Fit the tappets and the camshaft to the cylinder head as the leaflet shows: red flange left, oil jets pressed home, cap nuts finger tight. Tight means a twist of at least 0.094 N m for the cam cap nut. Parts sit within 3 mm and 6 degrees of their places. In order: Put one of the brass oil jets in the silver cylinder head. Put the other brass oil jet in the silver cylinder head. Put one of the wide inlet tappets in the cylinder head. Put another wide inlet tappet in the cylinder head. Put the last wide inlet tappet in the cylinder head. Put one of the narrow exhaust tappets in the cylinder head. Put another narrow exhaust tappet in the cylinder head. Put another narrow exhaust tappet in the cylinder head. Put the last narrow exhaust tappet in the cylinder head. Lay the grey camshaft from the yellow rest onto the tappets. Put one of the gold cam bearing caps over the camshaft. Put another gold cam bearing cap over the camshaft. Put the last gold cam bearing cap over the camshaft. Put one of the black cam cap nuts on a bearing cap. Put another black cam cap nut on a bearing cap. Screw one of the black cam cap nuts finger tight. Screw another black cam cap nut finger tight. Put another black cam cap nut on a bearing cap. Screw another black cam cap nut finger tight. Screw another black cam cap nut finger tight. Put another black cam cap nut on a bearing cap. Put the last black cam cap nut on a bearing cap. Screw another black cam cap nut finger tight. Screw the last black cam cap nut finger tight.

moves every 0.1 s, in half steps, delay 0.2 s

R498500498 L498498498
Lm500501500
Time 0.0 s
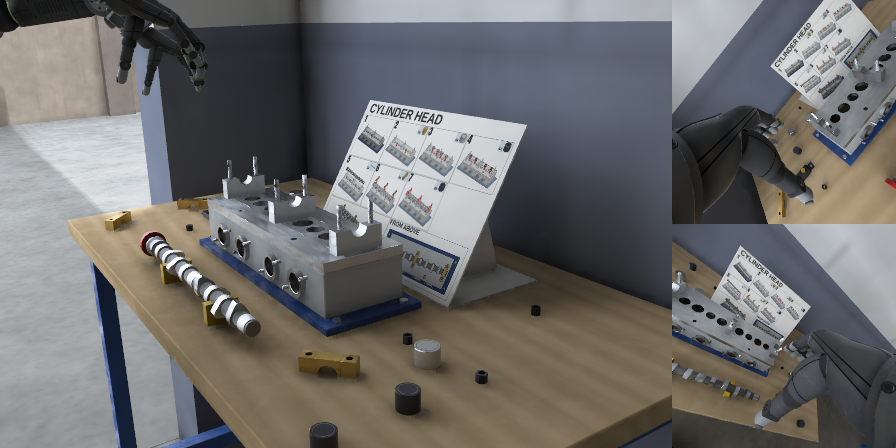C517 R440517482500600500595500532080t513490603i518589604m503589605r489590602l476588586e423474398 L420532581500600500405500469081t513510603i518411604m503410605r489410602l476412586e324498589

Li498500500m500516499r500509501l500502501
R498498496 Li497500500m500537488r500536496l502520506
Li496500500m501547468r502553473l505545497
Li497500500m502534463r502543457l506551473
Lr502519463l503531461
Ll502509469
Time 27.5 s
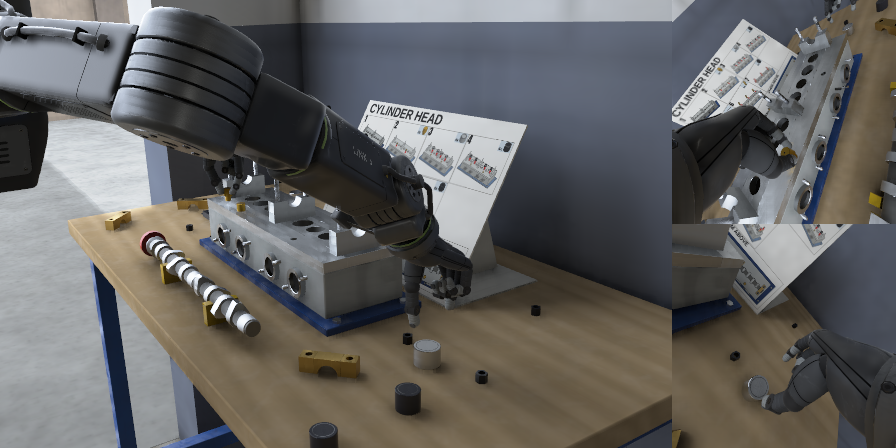C517 R527591450500600500574500567036t513506605i513573605m505537562r492534556l482533550e471511380 L451571537500600500400500505003t512472603i515451605m506462552r492465547l481465543e373523592

L581496405e616512432
L583502407e607512425
L580510413t506478491r500499500e593512424
L564520433
L542526458
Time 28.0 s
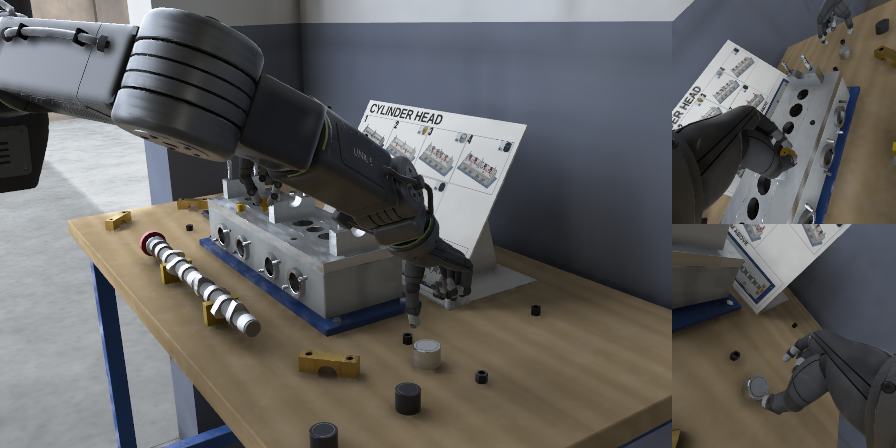C517 R527591450500600500574500567036t513506605i513573605m505537562r492534556l482533550e471511380 L470570515499600500400499505002t512472603i515451605m506462552r492465547l481465542e401526578

L520520480t500483492i502515492
hold
Lt498502502i498496503m500501510r500502508l501502508
Lt499501503
L498500502i499499502
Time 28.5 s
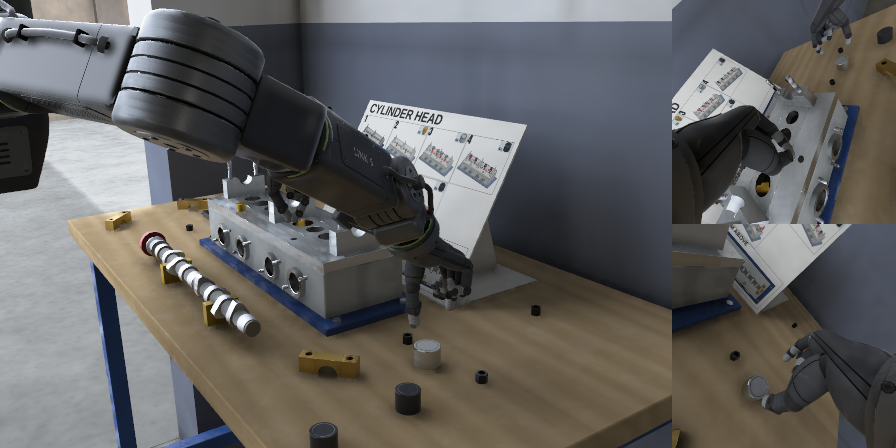C517 R527591450500600500574500567036t513506605i513573605m505537562r492534556l482533550e471511380 L480575505500600500400500505000t513465602i515458603m506462552r492464547l481465542e411528568

Lt500497501i500503500
Lt501492497i501508497l500500499
L498500504t502482492i503518492m500500498r500500498l500500498
Lt504474487i505525487m500500497
L496500504t504476488i505524487r500500498l501500498
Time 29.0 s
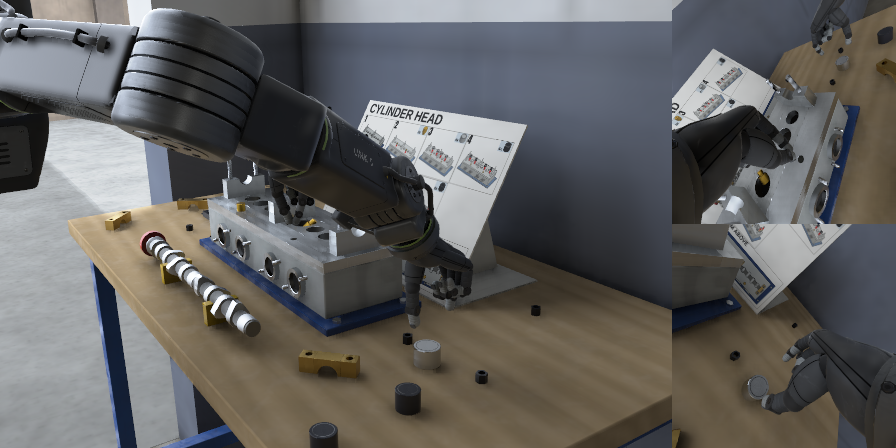C517 R527591450500600500574500567036t513506605i513573605m505537562r492534556l482533550e471511380 L480575505500600500400500505000t512465605i514456605m506463562r492466555l482467550e411529568

Lm500500497r500500498l501500498
L496498502t507478489r500500498
Lt508484492i503513492m500500497r500500498l500500498
Li502510494r500500498l500500498
Rt500499500i500501500 Lr500500498
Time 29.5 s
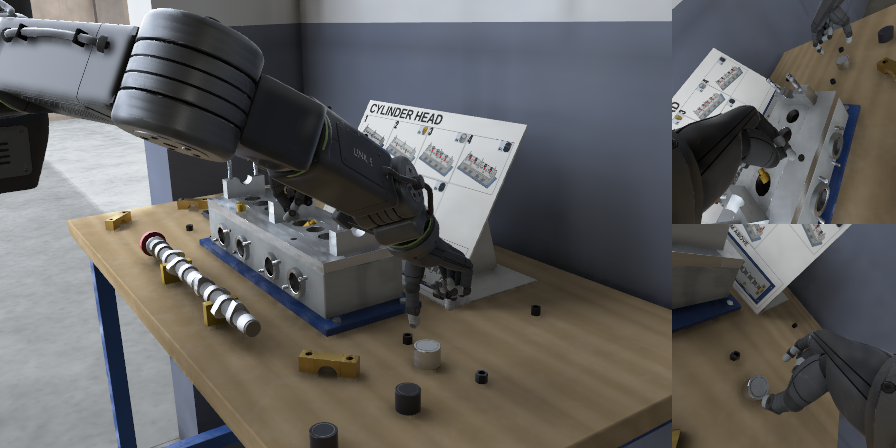C517 R527591450500600500574500567036t513506605i513573605m505537562r492534556l482533550e471511380 L480575506500600500400500505000t508455600i516469600m506463558r492466552l483467547e411529568

Rt500496500i500505500 Lt507486493m500500498r500500498l500500498
Rt500490500i500511500 Lm500500498r500499498l500499498
Rt500486499i500513499 Lm500500498
Rt500488498i500510498 Lm500500498
Lm500500498r499499499l500499499
Lm500500498
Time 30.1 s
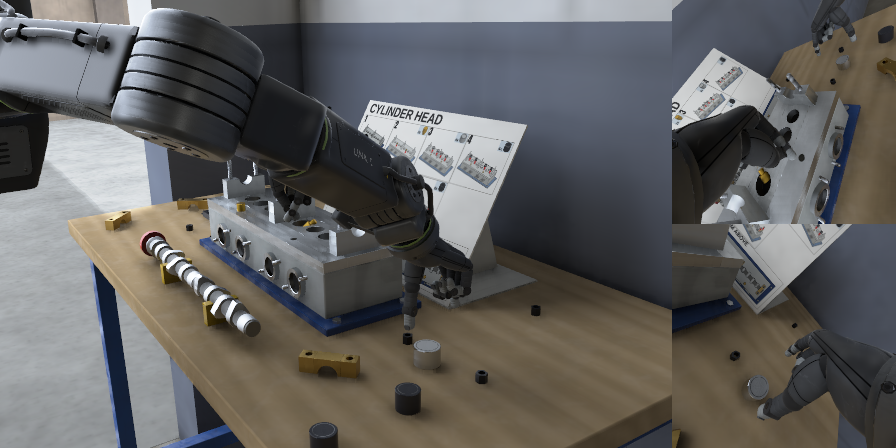C517 R527591450500600500574500567054t513494604i513585605m505537562r492534556l482533550e471511380 L480575506500600500400500505000t508455600i516468601m505462555r492465548l482466543e411529568

Ri500501500
Rt500499500 Lr500499499
Rt500501501i500498501
R496480502t500508500i500489498 L498480504t506491496i501506496m500501500r500499500l500500501
R496452504t500514496i500489497 L497450510t505511503i498486504m500502503r500501503l500500502e505454509
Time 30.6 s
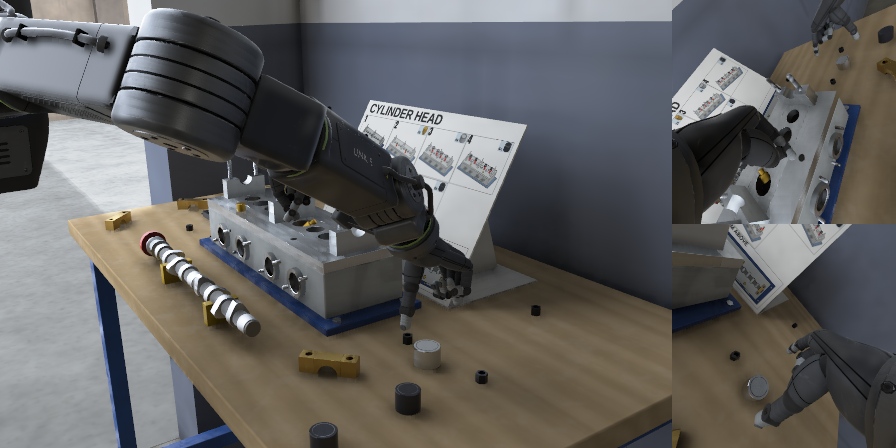C517 R527591450500600500574500567061t513489603i513589604m505537562r492534556l482533550e471511380 L480575506500600500400500505000t508455600i516468601m505461554r491464547l482465543e411529568

R493420509500498500500t500515489i500490491 L498430528500496500500t504532505i496466506m500502507r500502507l501502506e500426520
R486398519500494500500t500512487i500490488 L495426552500490500500t504537504i497462505m500501504r500501504l500501504e489414529
R477394538500488500500t500510491i500489491 L495440582500484500500i497466503m500500505e470430540
R467400557500482500500t501511496i501489496 L495460606500480500500t502515500m500500502r500500502l500500501e454458546
R459416577500476502500t501510499i501490499 L495482624500476500500m500500503r500500502e444484547
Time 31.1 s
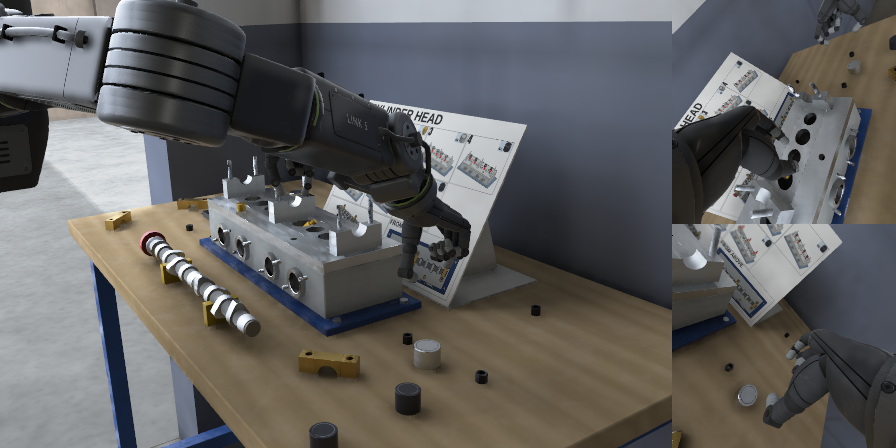C517 R526576452500600500573500568032t513508593i513570594m505537562r492534556l482533550e469509377 L480563512500600500400500502023t511485605i513435607m505464559r492466552l482466547e410518572

R452434590500470502500t501504500i501495500 L494500632500474500500l500500501e440498545
R445452600500468500500i501495500 L494512632500474500500r500500501l500500501e440504541
R443466603500466500500 L494520630500474500500l500500501e447506533
R442476605500466500500t500501500 L495524628500474500500
R440484607500466500500t500504500 L495526626502474500500r500501501
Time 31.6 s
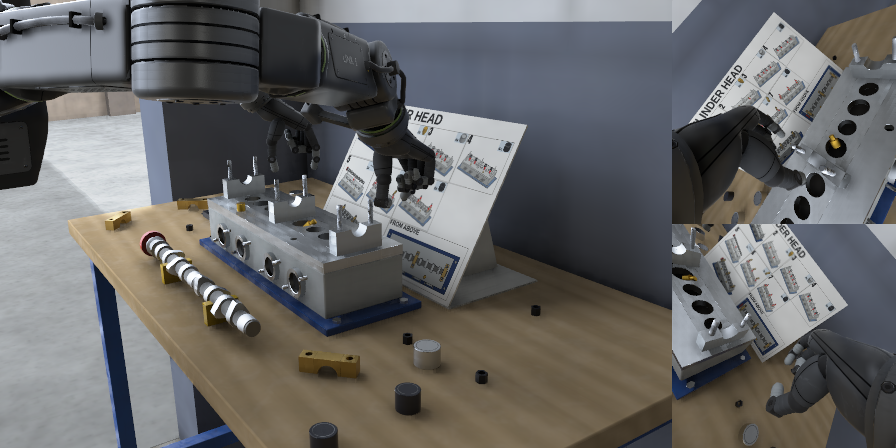C517 R516560471500600500557500582017t514518591i514558592m505537562r492534556l482533550e473503382 L479561540500600500402500483036t512494605i512427605m505464562r492466554l482467549e397513583

R440490609502466500500t500502500e541482584 L495530626502476500500l501500501
R440496609502464500500t500505498i500494498m500500499r500500499l500500499e538484590 L493532628502476500500
R440502609502464500500t500502500i499500500m501500500r500499500l500499500e534488591 L493534626500476500500
R440506607502466500500t500501500i500501500m500500501e530494595 L495536626500474500500l500501500
R440514605500466500500m500500501 L495536624502474500500
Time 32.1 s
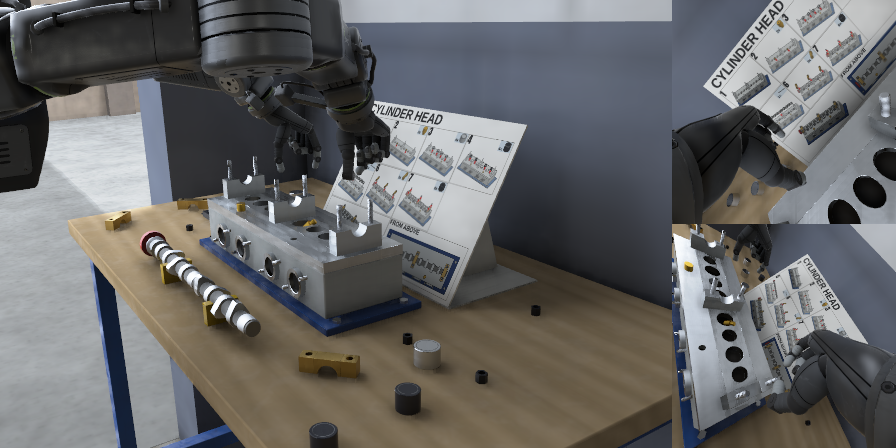C517 R503558495500600500532500595011t514522590i515554591m505537562r492534555l482533550e482499399 L478568569500600500407500464036t512494605i512427605m505464562r492466555l482467550e387515588

R442522605502466500500 L495538624502476498500
R447536596502470500500r500501500 L495538622502476498500
R455552580502474500500 L495540622502476498500
R467562555502482500500 L495544620502476500500
R481566530502490500500e502530546 L496548616502476500500
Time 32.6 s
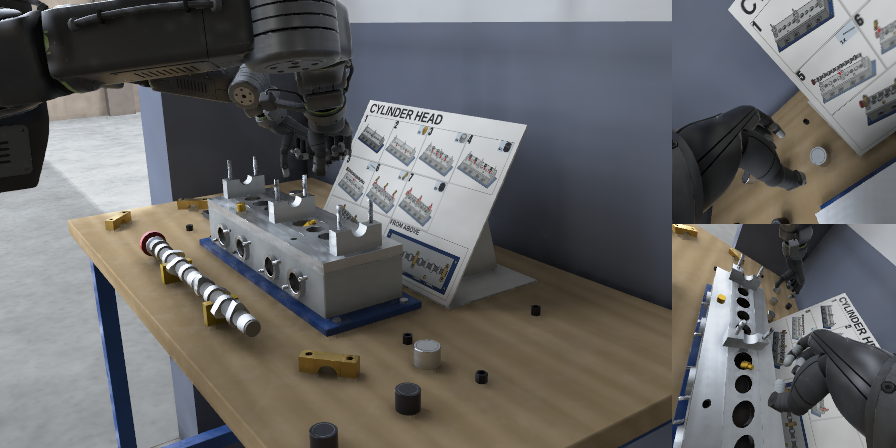C517 R491563519500600499507501600012t514522591i515557592m505537563r492534556l482532550e487500421 L478577598500600499416499446036t512494605i512427605m505464562r492467555l482468550e383519589

R493550511e500520524 L497550596502480498500
R496526502e501514512 L496550566502486498500e536530479
R498508498 L499538534502492498500
L499520512
hold
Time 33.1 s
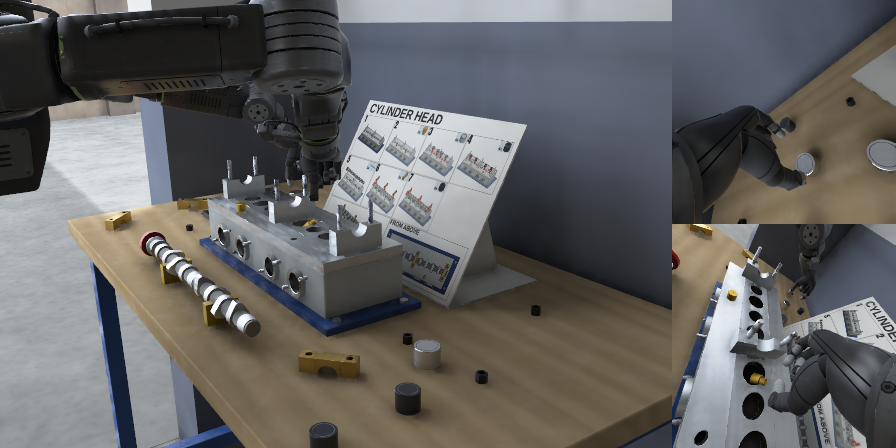C517 R487574525500600500500500600012t514522591i515557592m505537563r492534556l482532550e488506431 L477589621500600499425499434036t512494605i512427605m505464562r492467555l482468550e388525586

hold
hold
hold
hold
L499496494
L501496492
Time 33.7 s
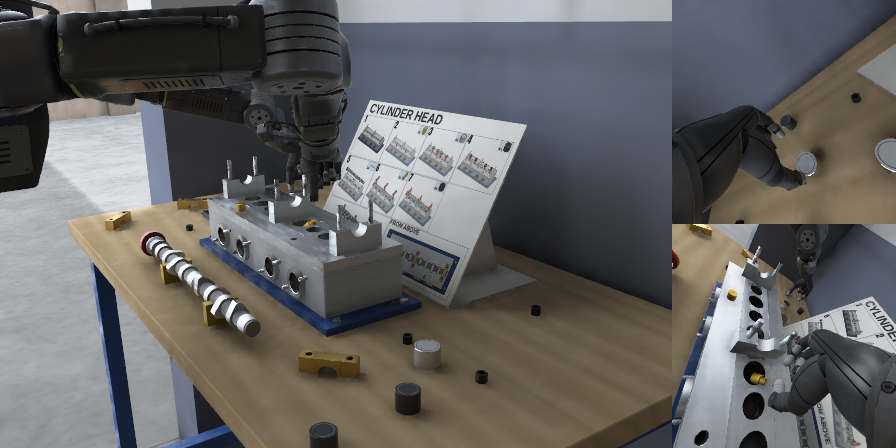C517 R487574525500600500501500600012t514522591i515557592m505537563r492534556l482532550e488507431 L477591622500600500425500434036t512494605i512427605m505464562r492467555l482468550e389527585

hold
hold
hold
R497494486500496500500
R499490472500492500500
R497488466500490498500
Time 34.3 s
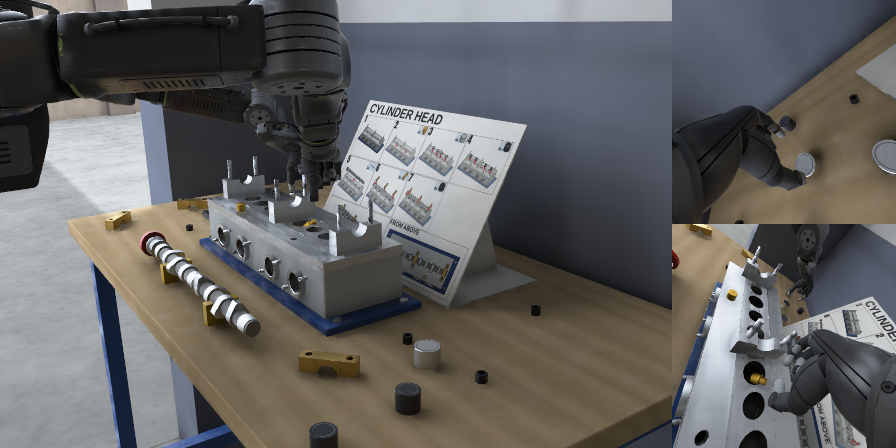C517 R487574525500600500501500600012t514522591i515557592m505537563r492534556l482532550e488507431 L478590621500600500425500434036t512494605i512427605m505464562r492467555l482468550e390526585

R497488468500492498500
R498492478
hold
hold
hold
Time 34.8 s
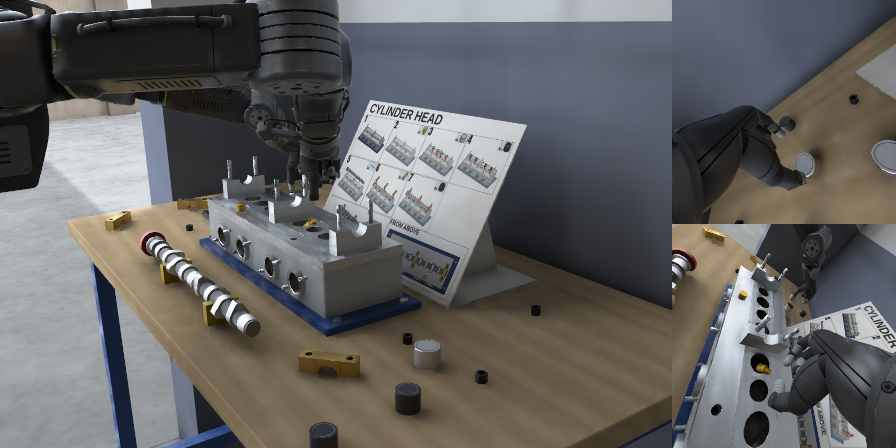C517 R487572519501600500495500600012t514522591i515557592m505537563r492534556l482532550e488506425 L478590621500600500425500434036t512494605i512427605m505464562r492467555l482468550e390526585

hold
Rt501498503i499504505
Rt501489511i498513512
R498498498500498500500t501477513i498525512
Rt500473509i500524507
Rt499479502i501517500
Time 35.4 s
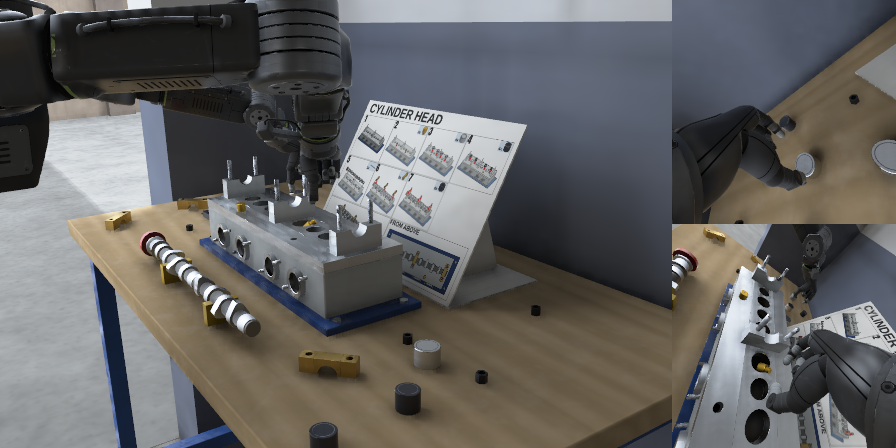C517 R487572519500600500495500600023t515515598i513566601m505537563r492534556l482532550e488506425 L478590621500600500425500434036t512494605i512427605m505464562r492467555l482468550e390526585

Rt498489499
Ri500503499
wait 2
R498500500500502500500t500504501i500490502
R498504500t500510501i500484502
R498506500500502502500t500512501i500484501
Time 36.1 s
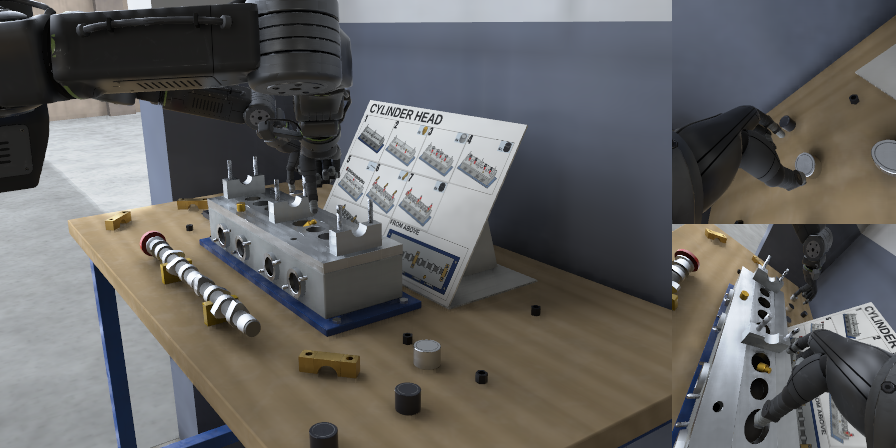C517 R487572519500600500494500600060t513490603i513589604m505537563r492534556l482532550e488506425 L478590621500600500425500434036t512494605i512427605m505464562r492467555l482468550e390526585

R498506498t500513500i500489500
R496506500t499511500i499489500
R496508502t500512500i500488500
R495512510t500511500i500488500
R496514518t500509500i500494500
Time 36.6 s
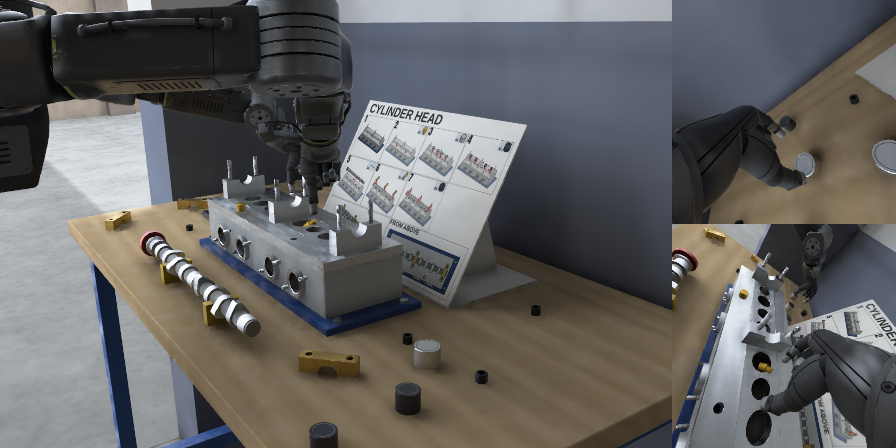C517 R487573519499600500495500600034t513506605i513568606m505537563r492534556l482532550e488507425 L478590621500600500425500434036t512494605i512427605m505464562r492467555l482468550e390526585

R496514522t500509500i500496500
R496512524t500502499i501493498m500500499
R496516518t501513497i502484495m500500498r500500498l501501498
R497520512t500503500i500501500m499500500r500499500l501500500
Rt500509498i500495499m500500499r500500499l500500499
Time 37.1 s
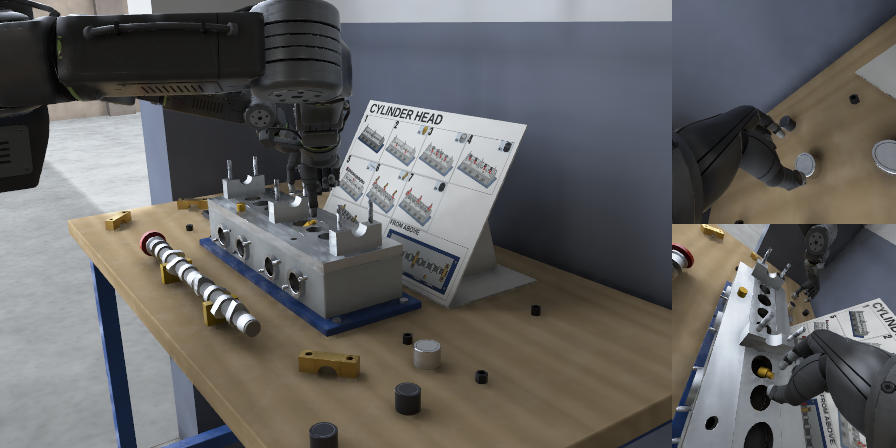C517 R487576523499600500495500600014t513520605i513555605m505537563r492534556l482532550e488509430 L478590621500600500425500434036t512494605i512427605m505464562r492467555l482468550e390526585

R498506500500500498500t499497501i499508502m500500501r500500501l500500501
hold
hold
hold
hold
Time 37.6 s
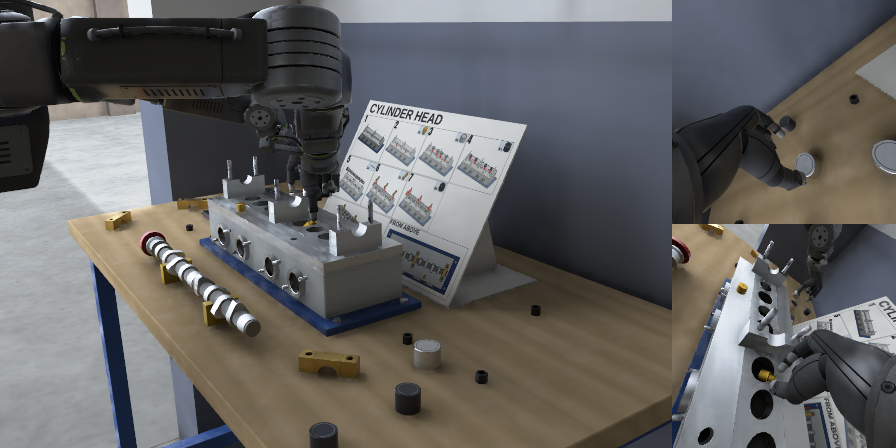C517 R487579525500600500495500600008t513524604i513553605m505537562r492534555l482533550e488510432 L478590621500600500425500434036t512494605i512427605m505464562r492467555l482468550e390526585

R498504500
R498508500
R496512498e499502506
R496512498
R498508498
R498504498
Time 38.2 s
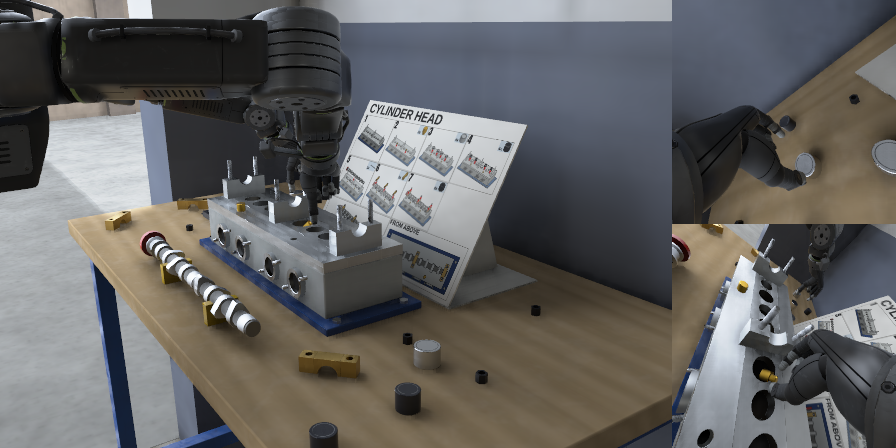C517 R487580525500600500495500600011t512522604i513555605m505537562r492534556l482533550e488511432 L478590621500600500425500434036t512494605i512427605m505464562r492467555l482468550e390526585

Ri499502501
L498498498
hold
Rt500502500i500499500
R498502498t500505500i500496500
hold
Rt501500500i500496500
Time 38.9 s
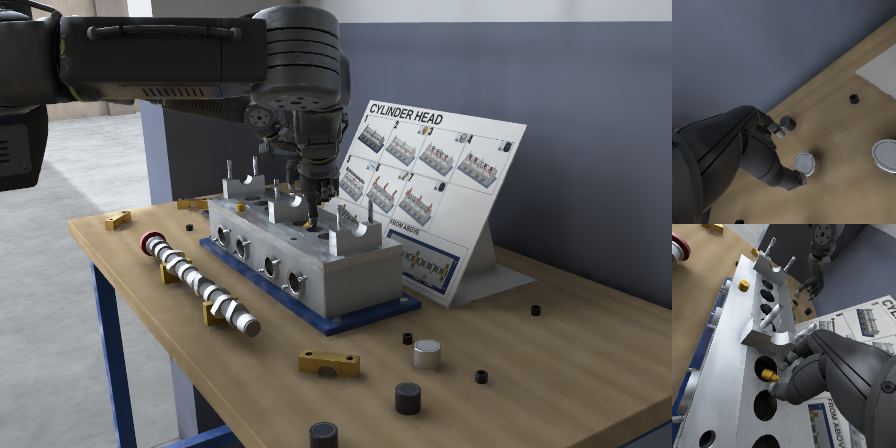C517 R486581526500600500495500600010t512523604i513554605m505537562r492534556l482533550e488511433 L477590621500600500425500434036t512494605i512427605m505464562r492467555l482468550e390526585

R500502496t500497500i500495500
Ri501494500
Ri501494500
R498502496i501493499
Ri501493499
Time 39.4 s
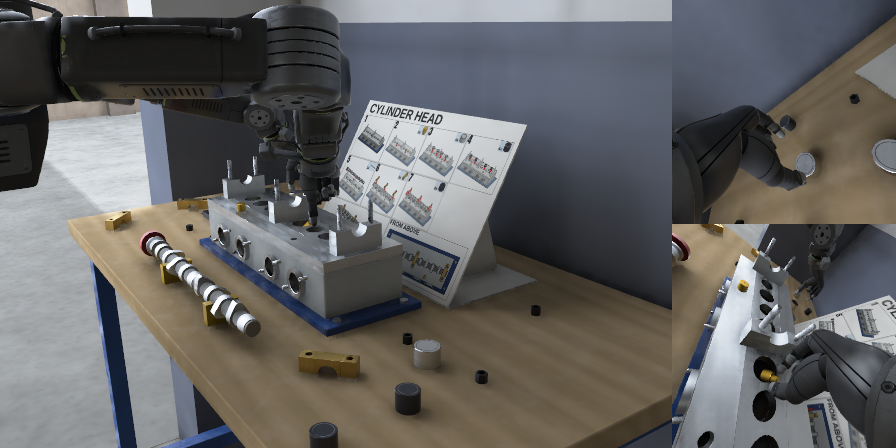C517 R487581526500600500495500600007t512523604i513550606m505537562r492534556l482533550e488511433 L477590621500600500425500434036t512494605i512427605m505464562r492467555l482468550e390526585

Rt501506499i501494498r500500499l500500499
Rt501510498i501492497m500500497r500500498l500500498
Rt501511497i502491496r500500497l501500498
Rt500505499i501494498l501500498
Rm500500497r500500498l501500498
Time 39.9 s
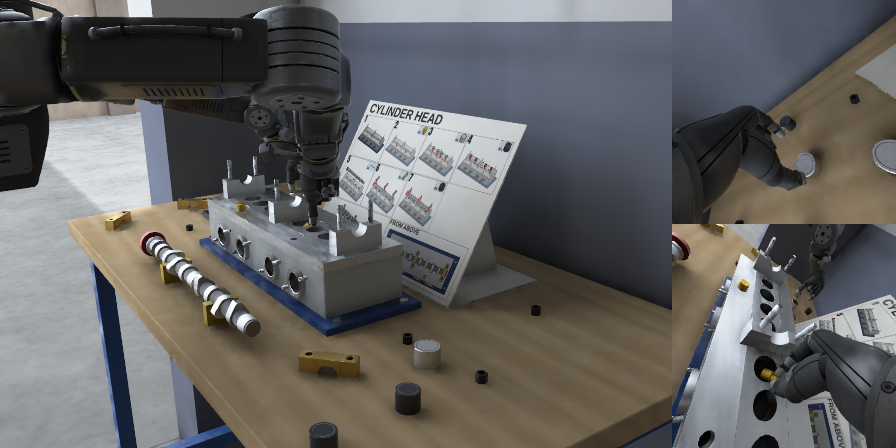C517 R486581526500600500495500600001t513526604i514544605m505537561r492534554l482533549e488511433 L478590621500600500425500434036t512494605i512427605m505464562r492467555l482468550e390526585

Rr500500498l500500498
R498498496m500500497r500500498
R498494496
R498492498
R496490498t501506499i501493498r500501499l500501499
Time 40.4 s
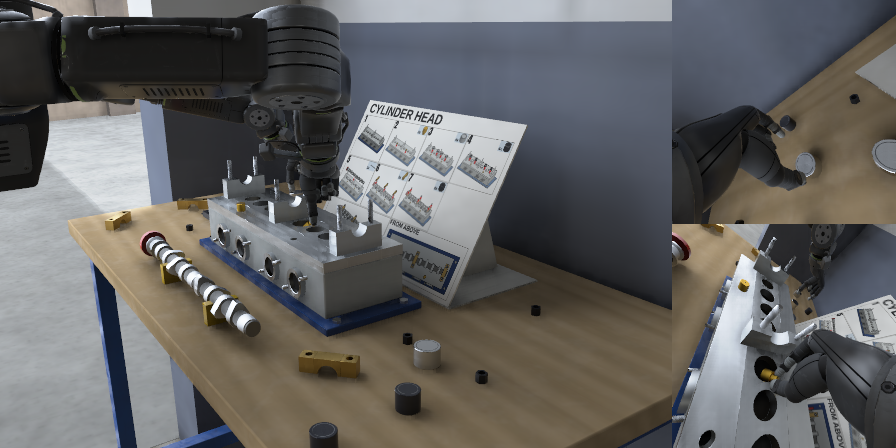C517 R486581525500600500495500600001t513527604i514544605m505537557r492534551l482533546e488511433 L478590621500600500425500434036t512494605i512427605m505464562r492467555l482468550e390526585

R496490498
R496490498
R498492498t500504499i501496498
Rt500506499i501494498m500501499r500501499l500501499
Rt500499501i500503501m500500506r500499505l500499505
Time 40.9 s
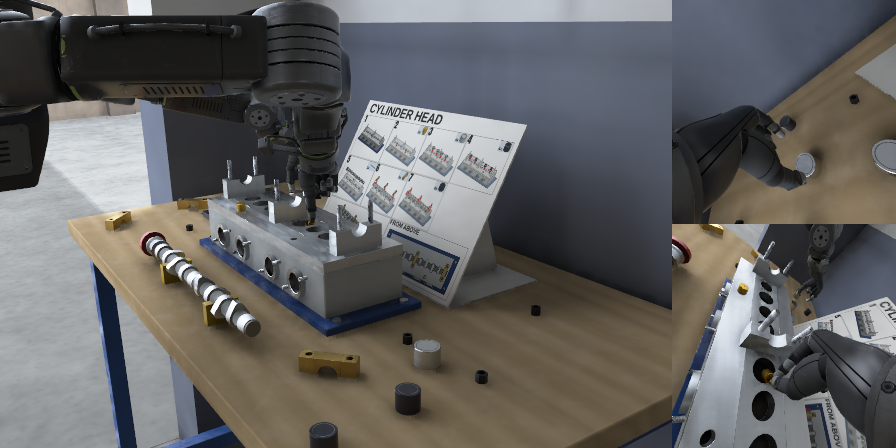C517 R486579525500600500495500600000t513531603i515539604m505537556r492535550l482534545e488510432 L478590621500600500425500434036t512494605i512427605m505464562r492467555l482468550e390526585

Rt500503501i499503501
hold
R498498498500502500500t500506500m500500502
R498496496500510500500t500503499i500499500
R499494492502520500500t501506498i501494498m500500499l500500499
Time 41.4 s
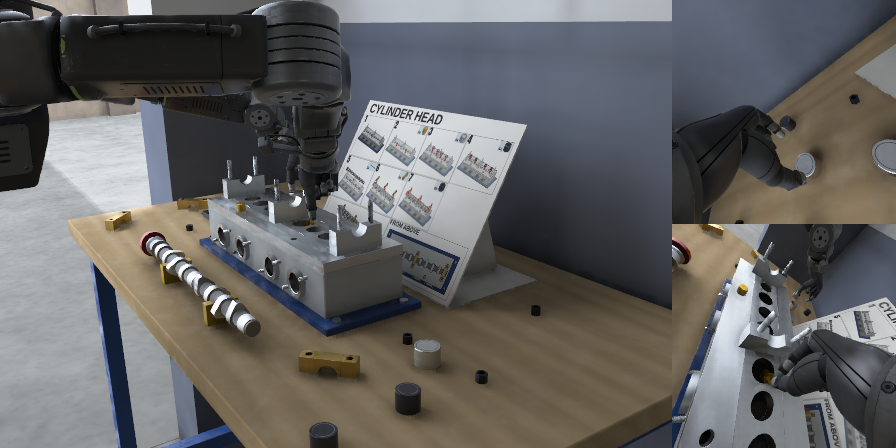C517 R486579525500600500495500600000t512531605i514542605m505537562r492534555l482533550e488509432 L478590621500600500425500434036t512494605i512427605m505464562r492467555l482468550e390526585

R499494490502526500500t502511496i502489496m500500497r500500498l501500498
R499496490500530500500
R499498490500534500500t501507497i501494498m500500499
R501500492500540500500t501502499i499502500m500500502r500500501l500500501
R501502492500542500500t501498500i499508501m500500503e500508504
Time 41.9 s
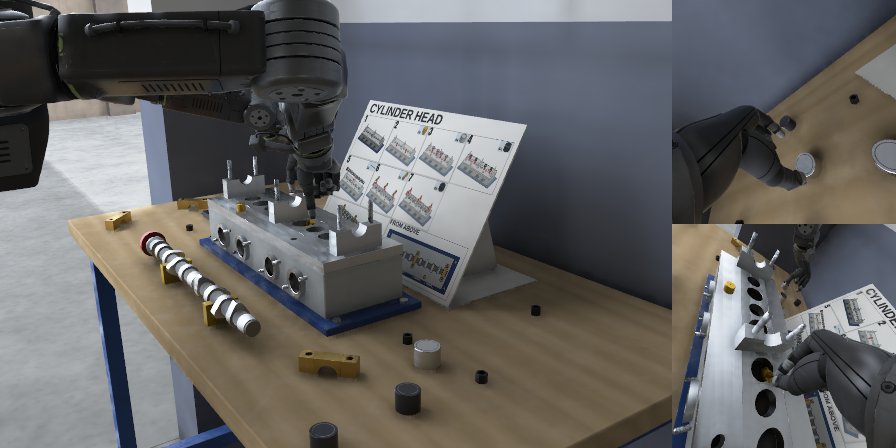C517 R486578524500600500513500599000t512533605i515540605m505536560r492534553l483533548e488508431 L478590621500600500425500434036t512494605i512427605m505464562r492467555l482468550e390526585

R501502494500542500500t501498500i499508501r500500502
R501502494500542500500i499507500l500500501
R501500494500542498500
R501500492500544498500
R499500492500544500500i500502500
